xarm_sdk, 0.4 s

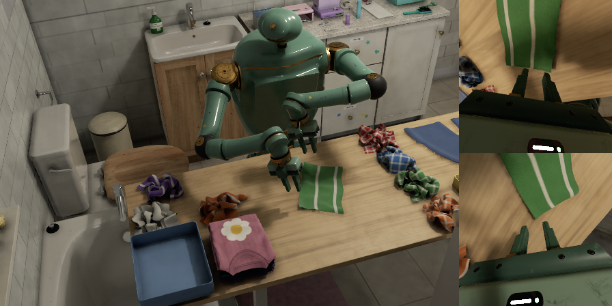R 564 -122 91, 19 26 -95, 61 73 32, 30. L 384 14 95, 20 24 -95, -61 -73 -31, 30. Base. Camera 1736 -585 1243, -77 16 -62, 26 96 -7
right.set_servo_cartesian([564.1, -122.3, 91.2, 161.2, -1.0, 140.4])
right.set_gripper_position(231)
left.set_servo_cartesian([384.3, 13.6, 94.6, -161.9, -0.2, -39.6])
left.set_gripper_position(231)
base.move(0.0, 0.0, 0.0)

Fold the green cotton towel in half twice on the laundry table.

right.set_servo_cartesian([548.3, -118.3, 94.7, 166.2, -3.5, 124.9])
left.set_servo_cartesian([412.1, 38.7, 95.6, -167.0, -0.9, -56.3])
